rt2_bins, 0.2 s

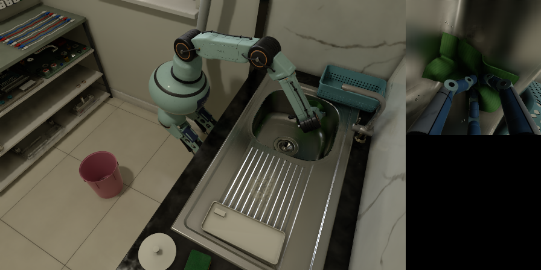R 580 128 754, 0 85 -53, 18 52 83, 6, tips 0 0 146, 8 13 147, -14 10 142. Base. Camera 543 -958 1714, -31 56 -77, 88 47 -1

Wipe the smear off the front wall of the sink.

0 109 129 130 128 128 128 230 128 128 128 128 128 128 128 128 128 128 128 128
